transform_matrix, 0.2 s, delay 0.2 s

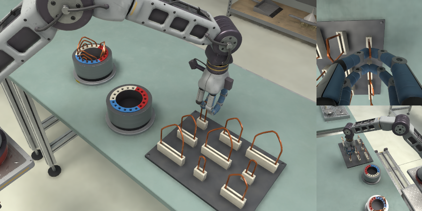R 832 -420 964, 0 0 -100, 100 0 0, 0, tips 18 -5 146, 18 5 145, -18 5 145, -18 -5 145. Base. Camera 222 -743 1636, 53 47 -71, 66 -75 1
matrix: -0.001 1.000 -0.001 0.832 1.000 0.001 0.001 -0.420 0.001 -0.001 -1.000 0.964; gripper: 0.000; thumb: 0.018 -0.005 0.146; index: 0.018 0.005 0.145; middle: -0.018 0.005 0.145; ring: -0.018 -0.005 0.145
base: 0.000 0.000 0.000

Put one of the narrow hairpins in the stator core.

matrix: -0.001 1.000 0.000 0.833 1.000 0.001 0.001 -0.420 0.001 0.000 -1.000 0.982; thumb: 0.018 -0.003 0.145; index: 0.018 0.005 0.144; middle: -0.018 0.005 0.144; ring: -0.018 -0.005 0.144
